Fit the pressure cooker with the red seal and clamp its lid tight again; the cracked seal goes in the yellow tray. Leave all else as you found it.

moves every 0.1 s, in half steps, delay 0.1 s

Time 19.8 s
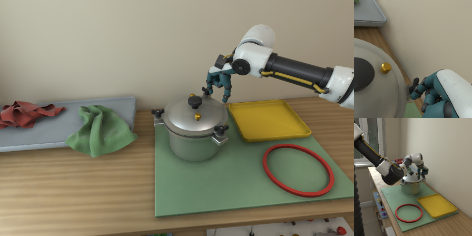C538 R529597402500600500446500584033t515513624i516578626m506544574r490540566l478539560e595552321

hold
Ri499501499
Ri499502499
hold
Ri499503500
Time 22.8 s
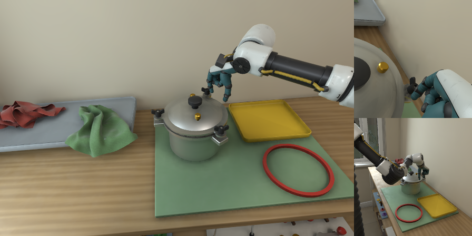C538 R529597403500600500446500584032t515513624i515577625m506544574r490540566l478539560e594552321

R481498531i499501501
R470496522i499503501
R464496506i499504501
R463496492i500504500
R466496476
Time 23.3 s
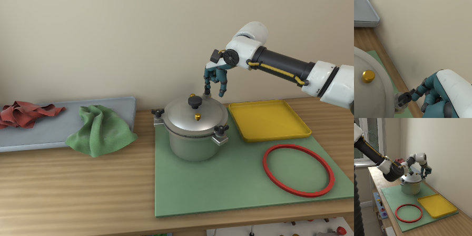C538 R523597408500600500446500584033t515513624i514579626m506544574r490540566l478539560e583554322

R473494467i501502500
R486494460i501501500
R501494459
R519496463
R529494474i501497500
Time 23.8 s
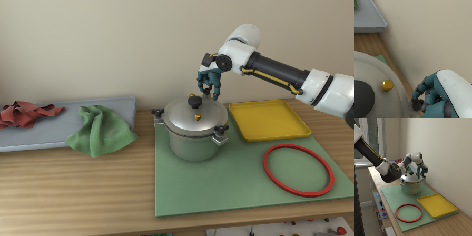C538 R520596400500600501446500584035t515513624i515584625m506544574r490540566l478539560e586557319

R538496488
R541496501i500496500
R537496519i500496500
R528494531i500496499
R512496538
